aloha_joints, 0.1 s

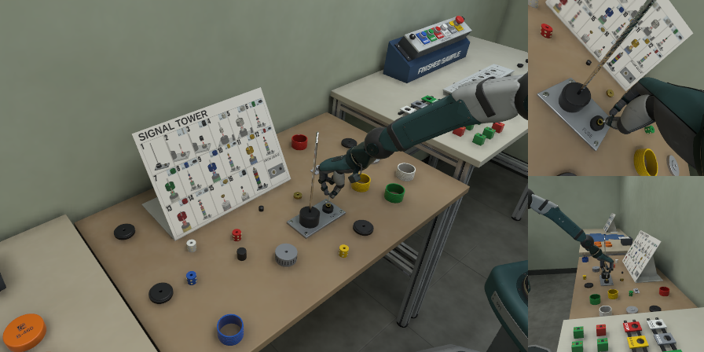R joints 55 23 112 8 0, 389 -450 71, 0 0 -100, 57 -82 0, 0, tips 15 37 124, 16 56 125, 6 44 68. Torso joints 480. Base. Camera 769 405 827, -17 -78 -61, -98 22 1
[0.967, 0.397, 1.953, 0.148, 0.001, 0.00, 0.015, 0.037, 0.124, 0.016, 0.056, 0.125, 0.006, 0.044, 0.068, 0.480, 0.000, 0.000, 0.000]

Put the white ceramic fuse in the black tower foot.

[0.966, 0.401, 1.958, 0.138, -0.004, 0.00, 0.015, 0.039, 0.123, 0.016, 0.054, 0.124, 0.006, 0.044, 0.069, 0.480, 0.000, 0.000, 0.000]
